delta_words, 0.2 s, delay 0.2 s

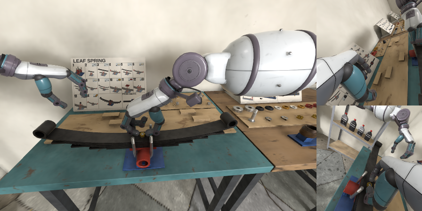R -53 295 301, -7 100 0, -100 -7 2, 7, tips 24 39 133, 26 77 135, 9 55 90. L -335 223 426, 19 97 18, -69 26 -68, 57, tips 21 -19 153, 30 -97 155, 6 -96 155. Base. Head -4 31. Camera 392, 0 52 86, 100 0 0

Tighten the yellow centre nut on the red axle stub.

R left 2 near 1 ccw 18t500500500i500500500m500500502 L up 1 tipaway 0 close 1t500500500i500500500m500500500 B500500500
